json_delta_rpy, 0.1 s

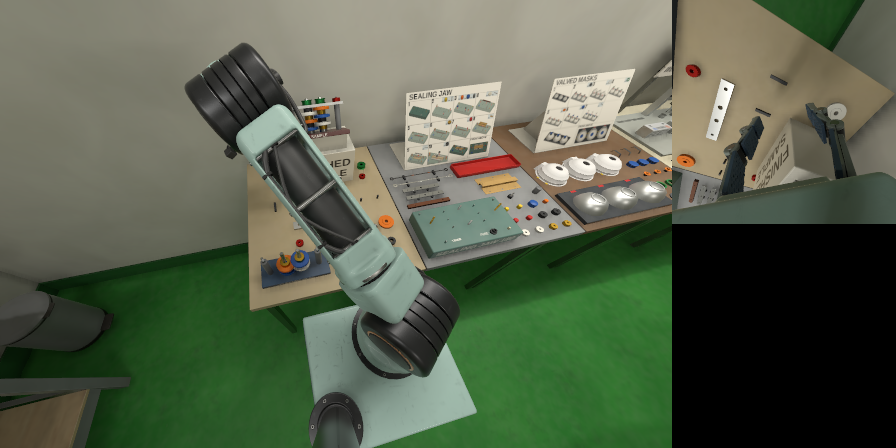R 606 202 136, 5 -10 -99, 74 67 -3, 76. Base. Camera -11 119 703, 54 -13 -83, -23 -97 0

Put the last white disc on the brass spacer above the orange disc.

{"arm": {"position": {"x": 19.6, "y": 2.8, "z": -6.9}, "rotation": {"roll": -1.4, "pitch": -1.6, "yaw": 3.3}}}
